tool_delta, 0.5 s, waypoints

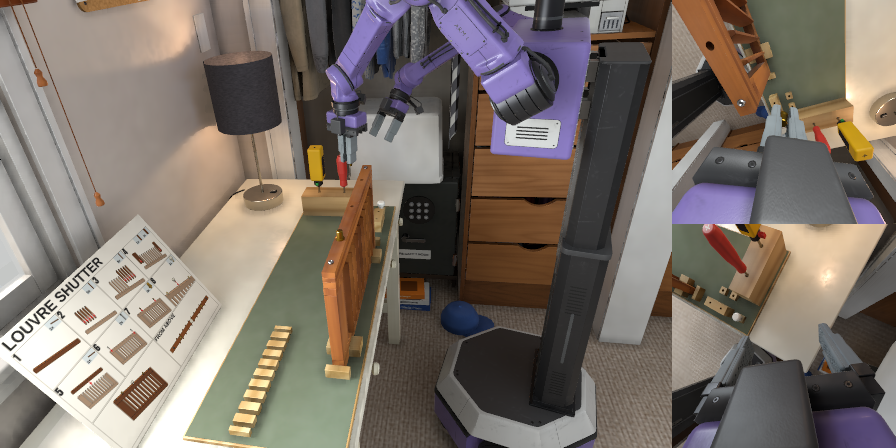R 108 544 1509, -50 81 -32, -43 10 90, 94. L -7 466 1141, -3 100 1, -78 -2 63, 12. Base. Camera 746, -4 50 86, 100 9 0

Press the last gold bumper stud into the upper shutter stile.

R500500500500500500500 L573418475500507531488 B500500500
